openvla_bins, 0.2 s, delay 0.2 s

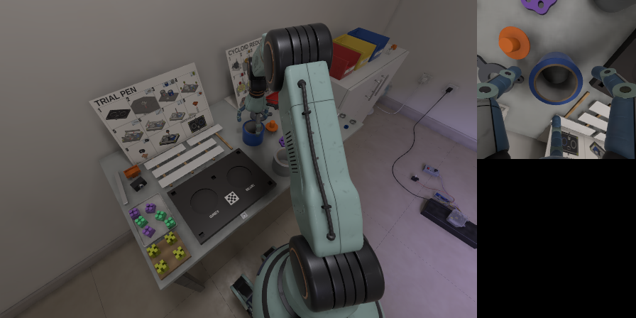R 69 -160 879, 0 60 80, -78 50 -38, 121, tips 0 -69 147, 60 34 147, -60 34 147. Base. Camera 710, 0 -60 -80

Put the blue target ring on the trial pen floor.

128 135 137 128 128 128 219 128 128 128 128 128 128 128 128 128 128 128 128
